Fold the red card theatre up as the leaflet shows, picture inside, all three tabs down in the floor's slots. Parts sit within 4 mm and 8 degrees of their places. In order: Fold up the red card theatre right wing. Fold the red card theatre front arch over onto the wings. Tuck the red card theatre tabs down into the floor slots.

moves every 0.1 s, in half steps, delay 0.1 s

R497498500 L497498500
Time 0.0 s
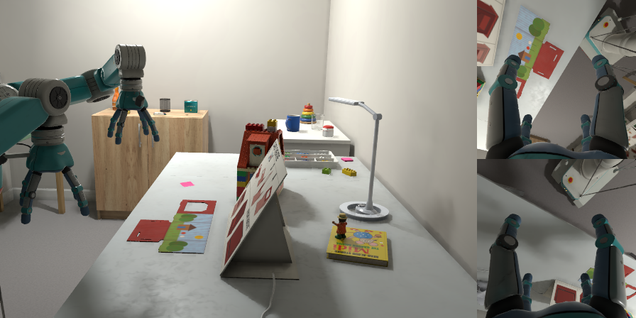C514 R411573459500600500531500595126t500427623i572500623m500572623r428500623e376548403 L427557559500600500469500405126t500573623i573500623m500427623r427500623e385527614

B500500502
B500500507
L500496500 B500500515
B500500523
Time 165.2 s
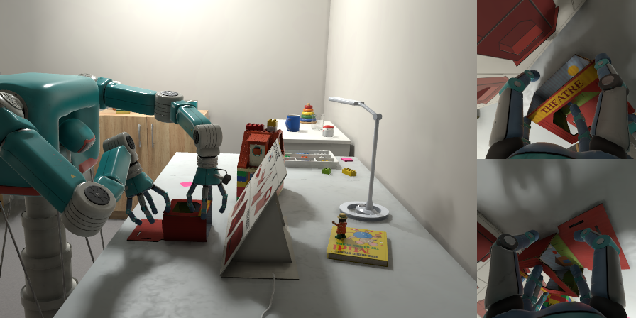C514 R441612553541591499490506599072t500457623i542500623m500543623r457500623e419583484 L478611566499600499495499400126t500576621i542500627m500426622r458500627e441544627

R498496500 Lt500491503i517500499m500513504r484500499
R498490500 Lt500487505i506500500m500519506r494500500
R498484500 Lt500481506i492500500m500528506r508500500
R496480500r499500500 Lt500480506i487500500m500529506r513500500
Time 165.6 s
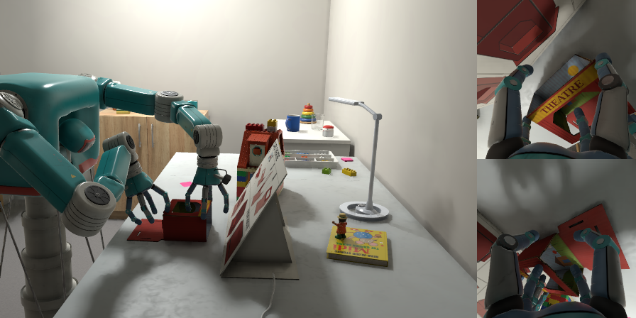C514 R440611553541591499490506599072t500457623i542500623m500543623r459500623e420583484 L478611566499600500495499400126t500577621i555500627m500426622r446500626e441544627

R496482500 Lm500529506
Lr505500500
hold
Li501500500m500528506r499500500
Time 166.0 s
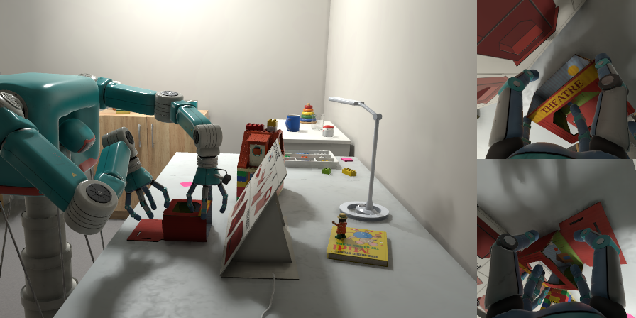C514 R440609553541591499490506599072t500457623i542500623m500543623r458500623e420582485 L478611566499600499495499400126t500576621i543500627m500426622r458500627e441544627

Lt500485505i506500500m500523506r494500500
R496496498500500502500t500492500i509500500m500509500r491500500 Lt500489504i513500500m500516505r486500500
R492494496500500504500t500484500i517500500m500517500r483500500 Lt500491503i515500499m500513504r484500499
R490494492500500506500t500475500i525500500m500524500r475500500 Lt500487505i505500500m500519506r495500500
R488494488500500506500t500479501i524500500m500524500r476500500 Lt500481506i491500500m500528506r509500500
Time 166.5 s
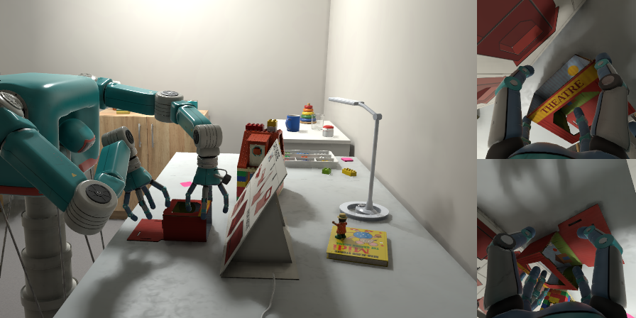C514 R439609552539592499490506599100t500443623i556500624m500556624r444500624e420583484 L478611566499600500495499400126t500577621i555500626m500426622r444500626e441544627

R486494484500500508500m500516499 Lt500480506i487500500m500529506r514500500
R484494482498500510500t500493499i508500499m500508499 Li489500500m500529506
R482496482498500512500e498494486 Lr506500500
R482498480498500512500t500498499e500492482
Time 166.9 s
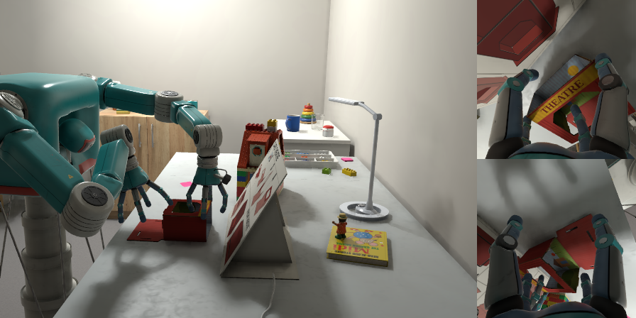C514 R435608548532595498489506599126t500428623i573500623m500572623r427500623e419582482 L478611566499600500495500400126t500576621i543500627m500426622r457500626e441544627

R482500478498500512500e496496480 Lt500482506i501500501m500527506r499500501
R484502478498500512500 Lt500486505i508500500m500521505r492500500
R484506478498500514500 Lt500489505i513500500m500516505r487500500
R484510476498500514500 Lt500488504i510500499m500517505r490500499
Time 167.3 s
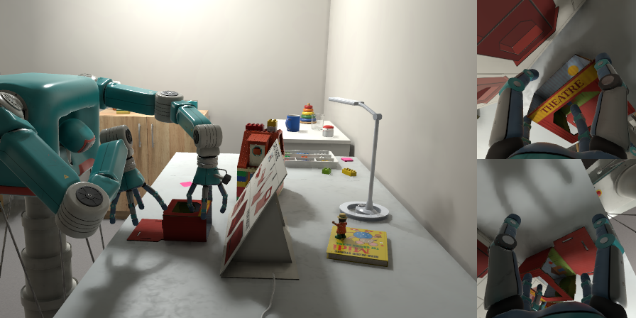C514 R431609543522597497489505599126t500427623i573500623m500572623r427500623e417582477 L478611566499600500495499400126t500577621i548500627m500426622r452500627e441544627

R486512474498502514500 Lt500482506i498500500m500525506r502500500
R488516476500502514500e488496474 Lt500479506i490500500m500528506r510500500
R492518478498500514500e495482470 Lm500529506
R494518480498500512500e497482472 Lt500480506i493500500
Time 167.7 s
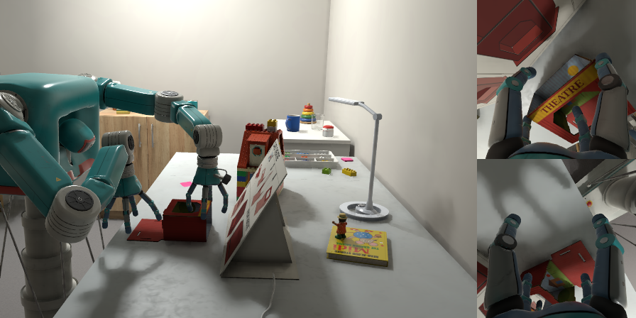C514 R428613538512599496489505599126t500427623i573500623m500572623r427500623e415581472 L478611566499600500495499400126t500576621i545500627m500426622r455500627e441544627

R494518480498500512500
R494520482500500512500
R494520486500500512500 Lt500482506i502500500m500527506r498500500
R494522488498500510500 Lt500486505i508500500m500521506r492500500
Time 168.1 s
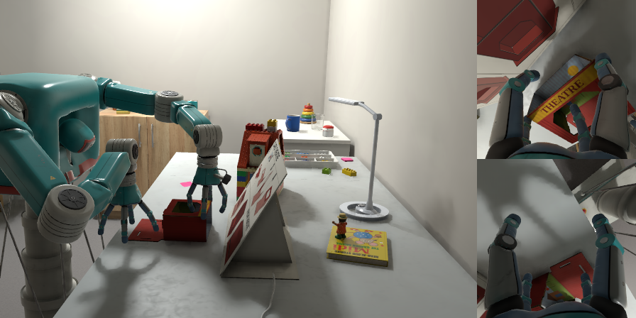C514 R427618534503600496489504599126t500427623i573500623m500572623r427500623e412581468 L478611566499600499495499400126t500577621i543500627m500427622r458500627e441544627

R496522492498500506500 Lt500489504i513500499m500516505r487500499
R498520494 Lt500488504i510500499m500517505r490500499
R498518496 Lt500482506i498500500m500525506r502500500
R498514498 Lt500480506i490500500m500529506r510500500
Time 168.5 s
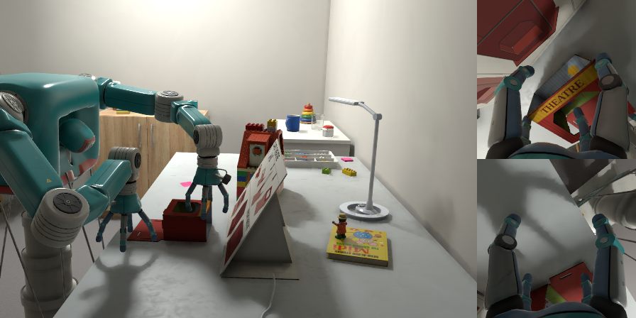C514 R426623533500600495488505599126t500427623i573500623m500572623r427500623e410582466 L478611566499600500495499400126t500577621i553500626m500426622r448500626e441544627

R498508500
Lm500529506
R498500500
hold
